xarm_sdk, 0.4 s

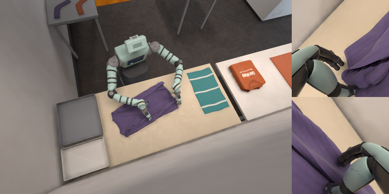R 706 -130 26, 10 2 -99, 99 12 11, 48, tips 12 9 104, 18 70 105, 3 70 105. L 691 218 32, 0 0 -100, -99 -11 0, 46, tips 13 -10 104, 18 -68 106, 3 -68 105. Base. Camera 941 -317 1430, -29 17 -94, 45 89 3
right.set_servo_cartesian([706.2, -130.4, 26.4, 174.0, -0.2, 96.9])
right.set_gripper_position(503)
right.move_thumb(12.3, 9.5, 104.0)
right.move_index(17.8, 69.7, 105.1)
right.move_middle(3.3, 69.9, 105.0)
left.set_servo_cartesian([690.7, 218.2, 32.3, -180.0, 0.1, -83.6])
left.set_gripper_position(481)
left.move_thumb(12.7, -10.2, 104.4)
left.move_index(17.8, -68.3, 105.6)
left.move_middle(3.5, -68.4, 105.3)
base.move(0.0, 0.0, 0.0)

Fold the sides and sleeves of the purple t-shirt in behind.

right.set_servo_cartesian([706.4, -130.6, 21.8, 173.9, -0.2, 96.8])
right.set_gripper_position(507)
right.move_thumb(12.5, 9.8, 104.0)
right.move_index(17.7, 69.4, 105.1)
right.move_middle(3.3, 70.1, 105.0)
left.set_servo_cartesian([691.2, 218.4, 29.1, -180.0, 0.1, -83.6])
left.set_gripper_position(485)
left.move_thumb(12.8, -10.7, 104.4)
left.move_index(17.8, -68.5, 105.6)
left.move_middle(3.5, -68.6, 105.4)
